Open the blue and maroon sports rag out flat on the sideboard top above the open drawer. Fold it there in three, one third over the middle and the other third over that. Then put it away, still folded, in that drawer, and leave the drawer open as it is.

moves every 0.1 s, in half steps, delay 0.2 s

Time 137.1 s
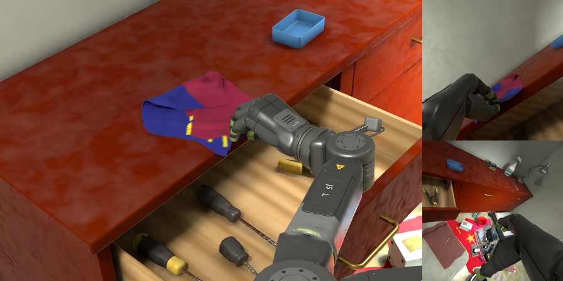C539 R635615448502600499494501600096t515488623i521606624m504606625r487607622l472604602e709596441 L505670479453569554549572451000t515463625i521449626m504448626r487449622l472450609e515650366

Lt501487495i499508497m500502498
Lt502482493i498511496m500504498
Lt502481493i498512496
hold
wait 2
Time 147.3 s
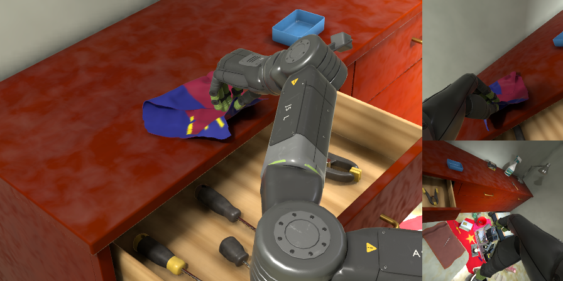C539 R635615448502600499494501600096t515488623i521606624m504606625r487607622l472604602e709596441 L498659485481594529568534435000t513461625i522449626m504451625r488453622l472451609e516635377

L470482533475498471500
L466486534476498472500
L464490538485498476500
L458496541493496482500
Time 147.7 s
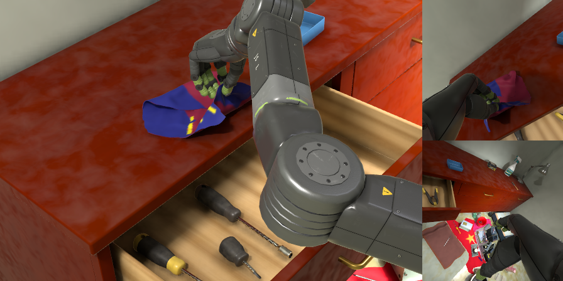C539 R635615448502600499494501600096t515488623i521606624m504606625r487607622l472604602e709596441 L493656491502599511573506432000t513460625i522449626m503451625r488453622l472451609e521621390

L457508540502496494500
L460522540510496503500
L462540534515494507500
L469550527514494505500
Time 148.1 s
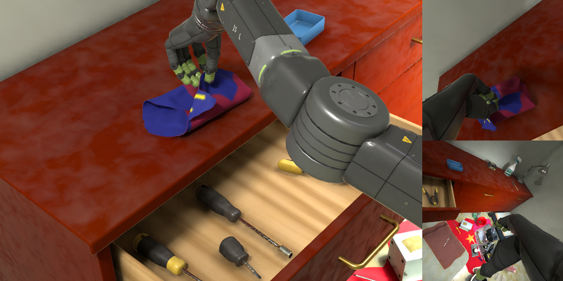C539 R635615448502600499494501600096t515488623i521606624m504606625r487607622l472604602e709596441 L484657500515599505574492433000t513460625i522449626m503450625r488453622l472451609e531620411

L481540515510496503500
L494518505506498502500
hold
hold
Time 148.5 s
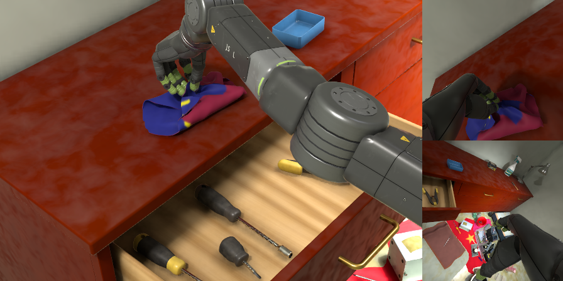C539 R635615448502600499494501600096t515488623i521606624m504606625r487607622l472604602e709596441 L479666506513598513576499435000t512460625i522449626m503450625r488453622l472451609e531625414

hold
hold
hold
hold
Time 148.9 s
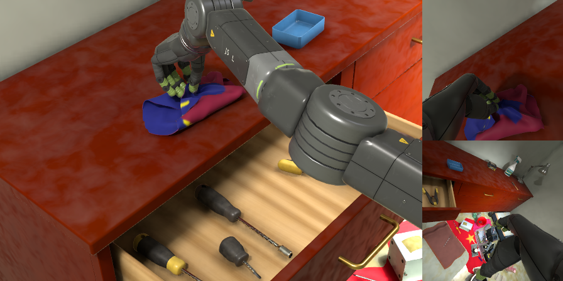C539 R635615448502600499494501600096t515488623i521606624m504606625r487607622l472604602e709596441 L478666506512598514576500435000t512460625i522449626m503450625r488453622l472451609e531625413

L504496495
hold
hold
hold
hold
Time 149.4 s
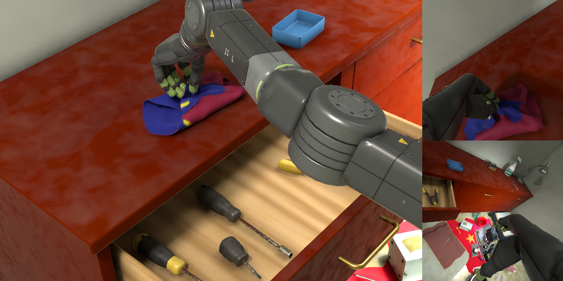C539 R635615448502600499494501600096t515488623i521606624m504606625r487607622l472604602e709596441 L478666506512598514576500436000t512460625i522449626m503450625r488453622l472451609e530625413

hold
hold
hold
hold
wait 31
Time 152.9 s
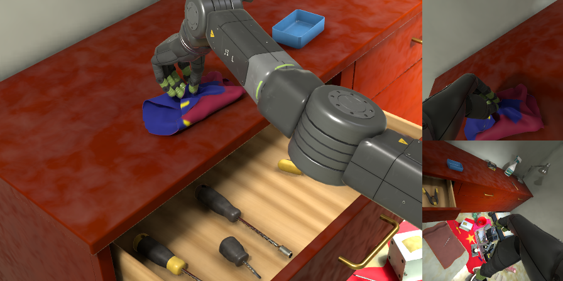C539 R635615448502600499494501600096t515488623i521606624m504606625r487607622l472604602e709596441 L478666506512598514576500436000t512460625i522449626m503450625r488453622l472451609e530625413

hold
hold
hold
hold
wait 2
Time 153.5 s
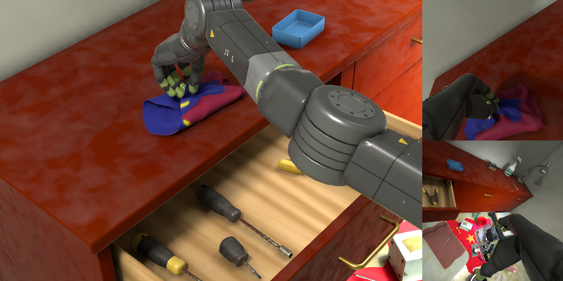C539 R635615448502600499494501600096t515488623i521606624m504606625r487607622l472604602e709596441 L478666506512598514576500436000t512460625i522449626m503450625r488453622l472451609e530625413

hold
hold
hold
hold
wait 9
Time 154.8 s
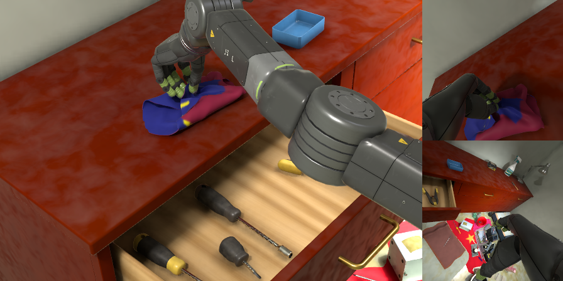C539 R635615448502600499494501600096t515488623i521606624m504606625r487607622l472604602e709596441 L478666506512598514576500436000t512460625i522449626m503450625r488453622l472451609e530625413

hold
hold
hold
hold
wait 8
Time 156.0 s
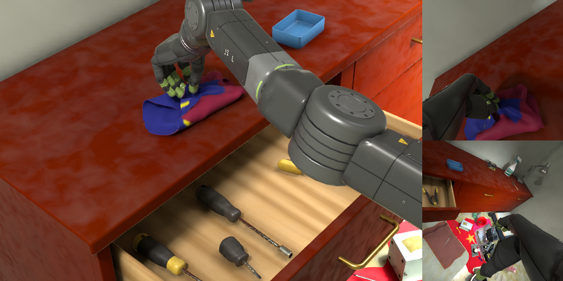C539 R635615448502600499494501600096t515488623i521606624m504606625r487607622l472604602e709596441 L478666506512598514576500436000t512460625i522449626m503450626r488453622l472451609e530625413

hold
hold
hold
hold
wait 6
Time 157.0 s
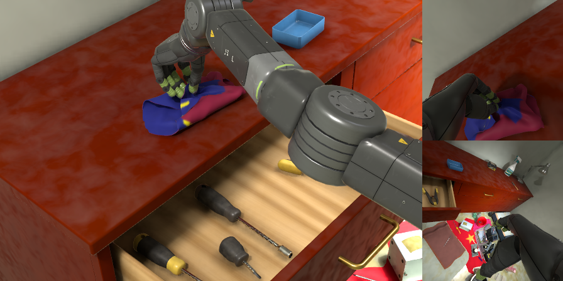C539 R635615448502600499494501600096t515488623i521606624m504606625r487607622l472604602e709596441 L478666506512598514576500436000t512460625i522449626m503450626r488453622l472451609e530625413

hold
hold
hold
hold
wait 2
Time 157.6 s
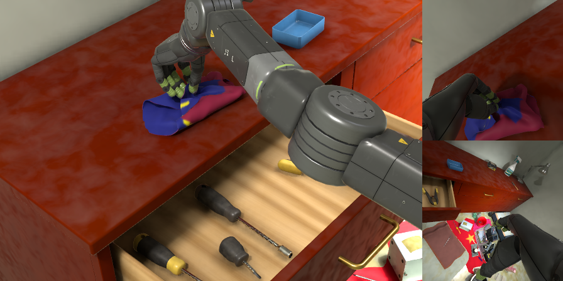C539 R635615448502600499494501600096t515488623i521606624m504606625r487607622l472604602e709596441 L478666506512598514576500436000t512460625i522449626m503450626r488453622l472451609e530625413

L503496500
L499494502500500503500t504488496i499506498m501500499r500496500l499497501
L496496505504498505500t503502499i500494500m500490500r500491500l499488501
L491496506505498506500t503513500i499486501m500485500r499481500l500481500
L480496507510496513500t502516500i499484500m500488499r500484500l500484500
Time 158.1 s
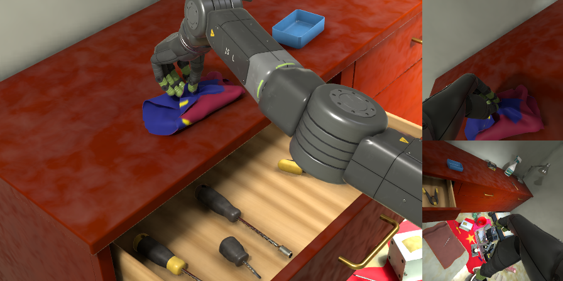C539 R635615448502600499494501600096t515488623i521606624m504606625r487607622l472604602e709596441 L478665507510598515577502436000t513460624i522448626m504447625r488449622l471447610e531625414

L470494513516494522500i500486499m500489500r501492499l501493499
L469488514517492523500t500506500i500491499r501494500l501495499
L475474513515492519500i500497499r500496500
L488450503511490511500
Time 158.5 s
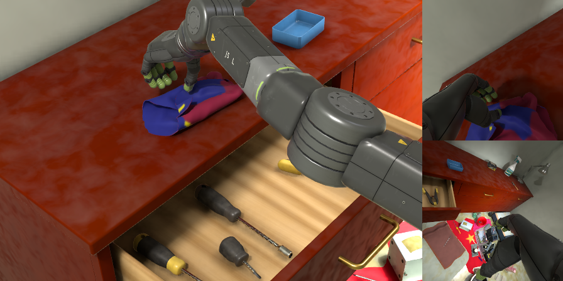C539 R635615448502600499494501600096t515488623i521606624m504606625r487607622l472604602e709596441 L471665510498597524578517440029t515475624i521432626m504432625r488434621l472432609e530625413

L500430490506490502500
L513422473502490494500
L524428463500492490500
L519456472499494494500
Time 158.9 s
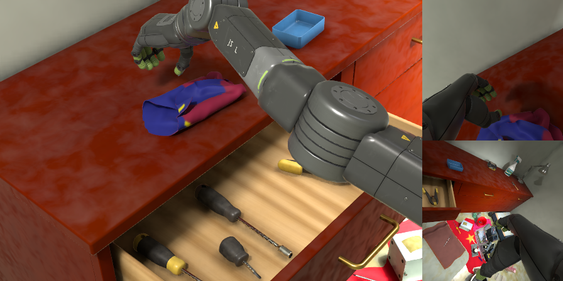C539 R635615448502600499494501600096t515488623i521606624m504606625r487607622l472604602e709596441 L470653509493596528581522446030t515476625i521431625m504431625r488431622l472429609e530620411

L510482487
hold
hold
hold
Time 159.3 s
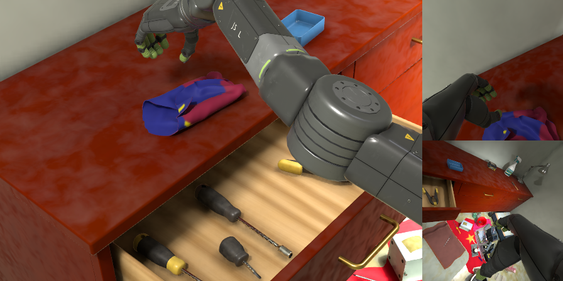C539 R635615448502600499494501600096t515488623i521606624m504606625r487607622l472604602e709596441 L472648506495596528583519448030t515476625i521431625m504431625r488431622l472429609e530618408

hold
hold
L504494498
hold
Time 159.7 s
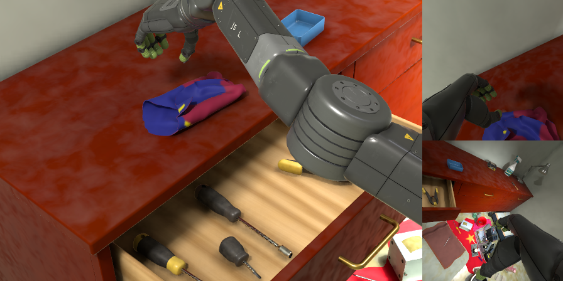C539 R635615448502600499494501600096t515488623i521606624m504606625r487607622l472604602e709596441 L472647506495596528583519448030t515476625i521431625m504431625r488431622l472429609e530617408

hold
hold
L508506496501486506500t500502500i500498500m500498500r500497500l500497500
L516516495501472511500t500508500i500492500m500492500r500492500l500492500
L521522496501466516500t500513500i500487500m500487500r500489500l500487500
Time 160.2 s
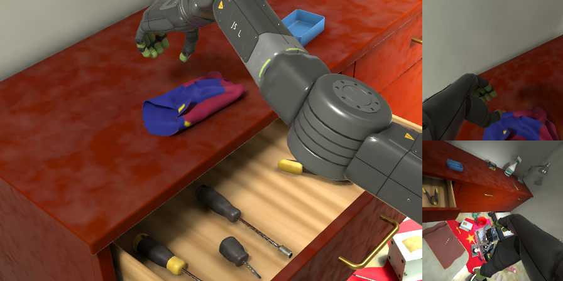C539 R635615448502600499494501600096t515488623i521606624m504606625r487607622l472604602e709596441 L472647506495596528583519448030t515476625i521431625m504431625r488431622l472429609e530617408

L521522496499464517500t500517500i500484500m500485500r500484500l500484500
L518522496499464517500t500514500i500487500m500487500r500486500l500488499e517502528
L516522495501464516500i500492500e519506535
L516522495501466516500l500498499e525504539
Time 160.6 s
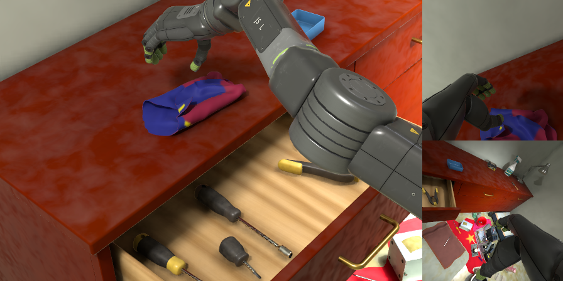C539 R635615448502600499494501600096t515488623i521606624m504606625r487607622l472604602e709596441 L475652505477594525591530470060t515490625i521416625m504416625r487416622l472412609e532615409

L516524495502466517500l500497499
L510532493502472514500
L503538490503478512500
L494534485503486510500
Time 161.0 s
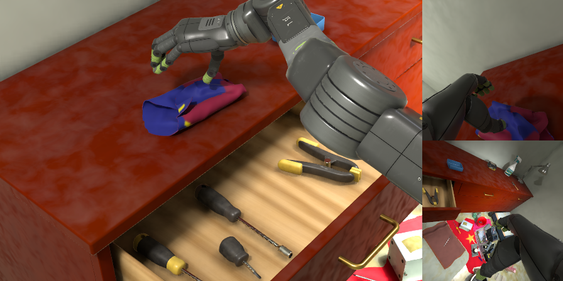C539 R635615448502600499494501600096t515488623i521606624m504606625r487607622l472604602e709596441 L477657503462590519591540493071t515496625i521411625m504411625r487410622l473411609e536616416

L486522482504492505500
L480510477502496501500
L477502475502498501500
L475496476503498500500
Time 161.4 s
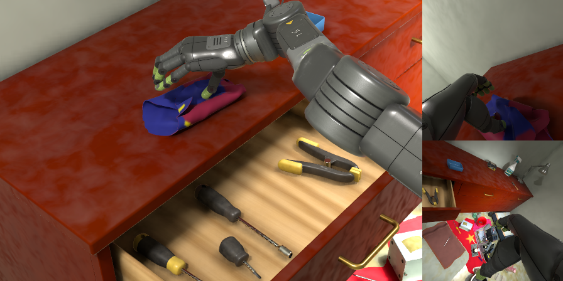C539 R635615448502600499494501600096t515488623i521606624m504606625r487607622l472604602e709596441 L475664501455588517589545502071t515496625i521411625m504411625r487410622l473409609e535618417

L474492478504498498500
L472486481507500498500
L468484483507500498500
L464486488510500497500
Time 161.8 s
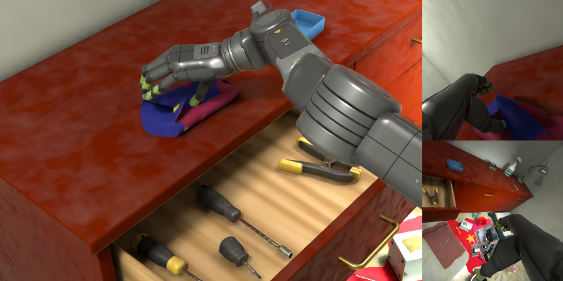C539 R635615448502600499494501600096t515488623i521606624m504606625r487607622l472604602e709596441 L469664496456588518590544504071t515497625i521411625m504411625r487410622l473409609e532618413

L462488491510500497500
L458494493511502496500
L458496493512500494500
L463484492512498491500
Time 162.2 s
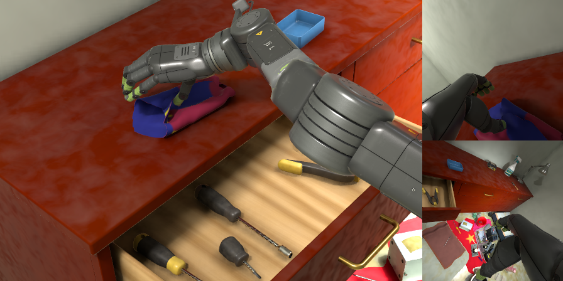C539 R635615448502600499494501600096t515488623i521606624m504606625r487607622l472604602e709596441 L461662495458588523591542506071t515497625i521411625m504411625r487410622l473409609e530620410

L479468491511494489500
L512464497512486484500
L546470502513478480500
L571478506511474476500
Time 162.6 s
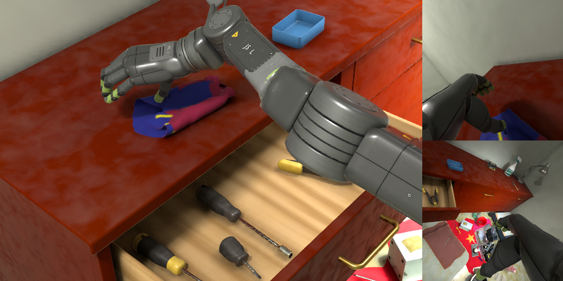C539 R635615448502600499494501600096t515488623i521606624m504606625r487607622l472604602e709596441 L455659494464588530593534512071t515496625i521411625m504411625r487410622l473409609e530620411

L578484507511474476500
L579486505509474474500
L576488506509474474500
L550490503505484484500
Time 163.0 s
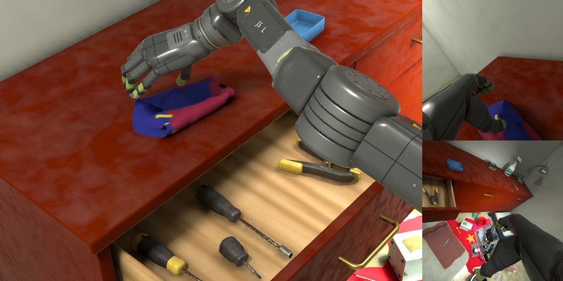C539 R635615448502600499494501600096t515488623i521606624m504606625r487607622l472604602e709596441 L469655495473591532594517531071t515496625i521411625m504411625r487410622l473409609e534617414

L521494499502494494500
hold
hold
hold
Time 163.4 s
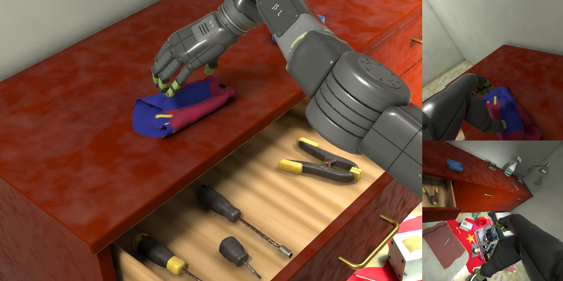C539 R635615448502600499494501600096t515488623i521606624m504606625r487607622l472604602e709596441 L477655496479592533591507541071t515496625i521411625m504411625r487410622l473409609e536615416

hold
L503498500
hold
hold
hold
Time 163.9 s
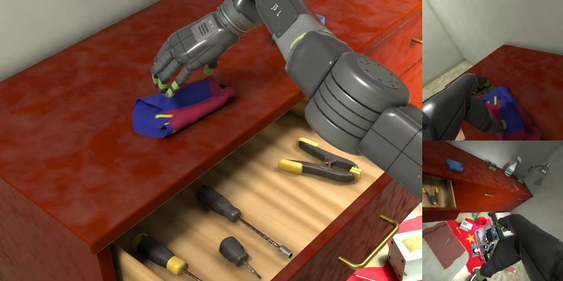C539 R635615448502600499494501600096t515488623i521606624m504606625r487607622l472604602e709596441 L477655496479592532591507540071t515496625i521411625m504411625r487410622l473409609e536616416

L504524508500488500500
L504550518500478500500
L505558519500480500500
L504544511502488501500
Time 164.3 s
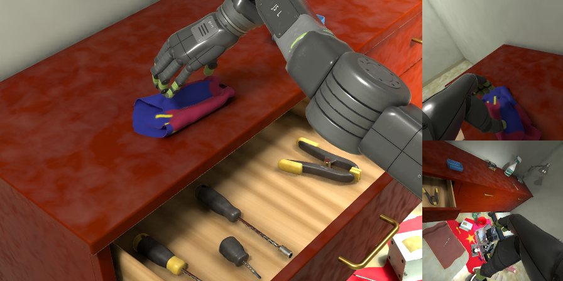C539 R635615447502600499494501600096t515488623i521606624m504606625r487607622l472604602e709596441 L477658497477592531589507545071t515496625i521411625m504411625r487410622l473409609e539619422

L502534501
L502530497
L504520495
hold
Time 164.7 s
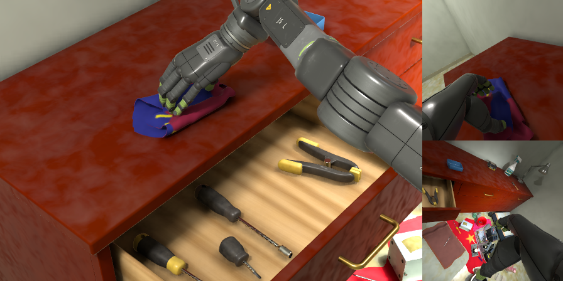C539 R635615448502600499494501600096t515488623i521606624m504606625r487607622l472604602e709596441 L477668499475592530585507552071t515496625i521411625m504411625r487410622l473409609e541624425

hold
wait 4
L502498497
L502500497t499500499
L502502497
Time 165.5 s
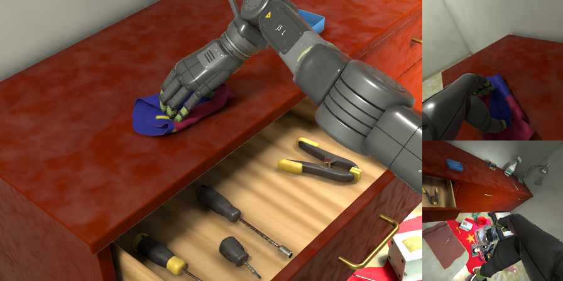C539 R635615448502600499494501600096t515488623i521606624m504606625r487607622l472604602e709596441 L477670499475592530585507552071t515496625i521411625m504411625r487410622l473409609e540624425

L502502497498500499500
L506502492495502496500
L513502487492506491500t499499500
L516502482489510489500
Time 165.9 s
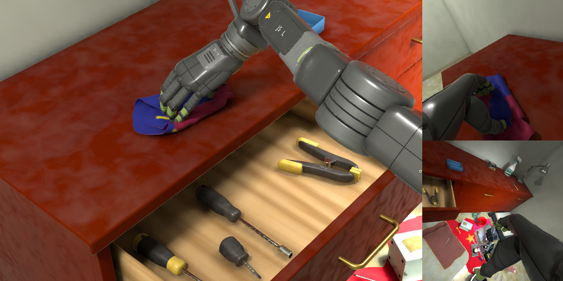C539 R635615448502600499494501600096t515488623i521606624m504606625r487607622l472604602e709596441 L478670499476593529586506551071t516496624i521411625m504411625r488410622l473409609e541624425

L517502481485512486500t497500501
L519502482484512488500
L519502482484512488500
L520504480481512488500t497500500
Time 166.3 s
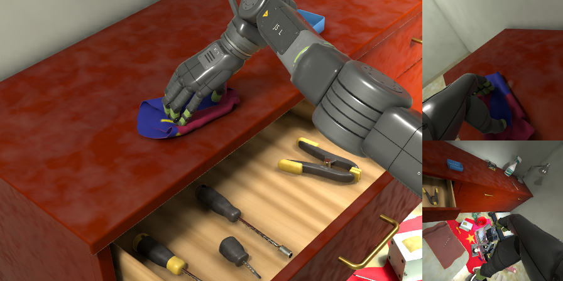C539 R635615448502600499494501600096t515488623i521606624m504606625r487607622l472604602e709596441 L480671496485596523589503545071t516496624i521411625m504410625r488409622l473409609e539623424

L519504479481512488500
L516502482484512491500t497500500
L514502485488510493500t497500500
hold
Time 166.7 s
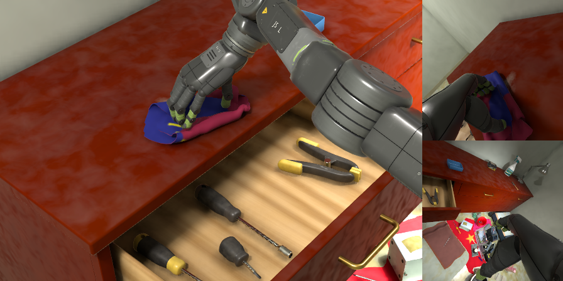C539 R635615448502600499494501600096t515488623i521606624m504606625r487607622l472604602e709596441 L484671492495599512593501537071t515496625i521411625m504410625r488410622l473409609e539622422

hold
hold
Lt500499499i500502500m500503500r500503500l500503501
Lt501497500i500505500m500505500r500505500l500505501
Lt501496500l500504500
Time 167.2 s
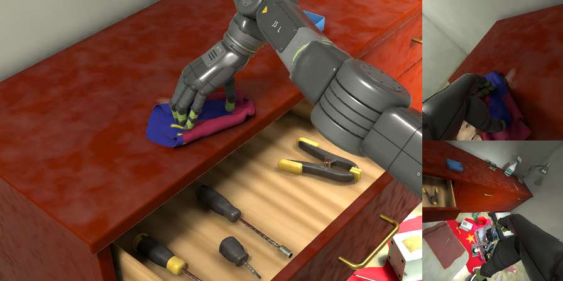C539 R635615448502600499494501600096t515488623i521606624m504606625r487607622l472604602e709596441 L485671491496600509594500535071t514496625i521411625m504410625r488410622l473409609e539622422

L502504497t501494500i500505500m500505500r500505500
Li500505500m500505500r500505500l499498499
L502502497t500495500i500505500m500505500r500505500l499497498
Lt500495500i500505500m500505500r500505500l499492498
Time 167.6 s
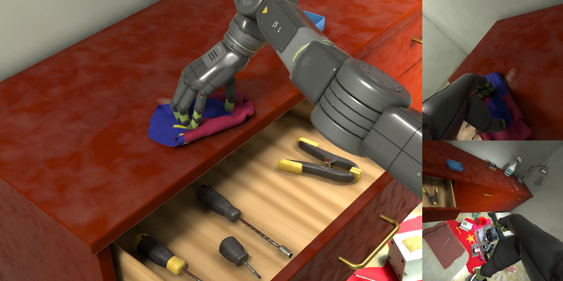C539 R635615448502600499494501600096t515488623i521606624m504606625r487607622l472604602e709596441 L485671491496600509594500534062t515493624i521416625m504416625r488417622l474417611e538622422

L501504498t500494500i500505500m500505500r500505500
Li500505500m500504500r500505500
Lt500494500i500505500m500504500r500505500
L504504498t500494500i500505500m500504500r500505500
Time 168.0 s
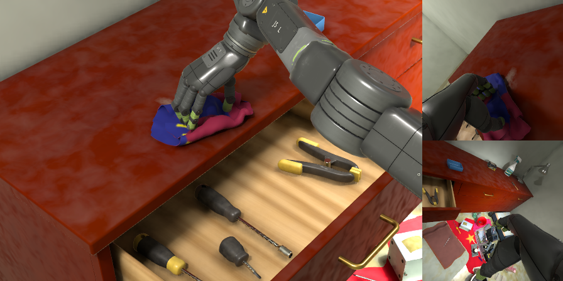C539 R635615448502600499494501600096t515488623i521606624m504606625r487607622l472604602e709596441 L485671491496600509594500535054t515490624i521421625m504421625r488423622l473410609e538622422

Li500505500m500504500r500505500
Lt500495500i500505500m500504500r500505500
Lt500495500i500505500m500504500r500505500
L500502497i500505500m500504500r500505500
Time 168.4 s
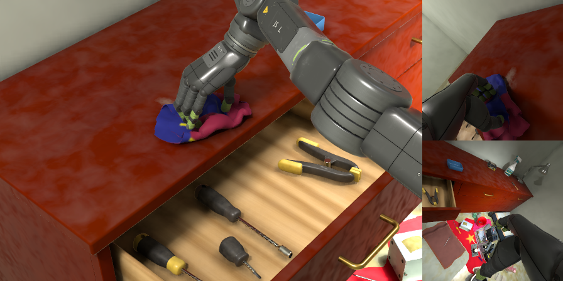C539 R635615448502600499494501600096t515488623i521606624m504606625r487607622l472604602e709596441 L485671491497600509594500534047t515487624i521425625m504425625r488428622l473409609e538622422

Lt500495500i500505500m500504501r500505500
Lt500495500i500506500m500504501r500505500
L504504498t500495500i500506500m500504500r500505500
L504504498t500495500i500506500m500505500r500505500
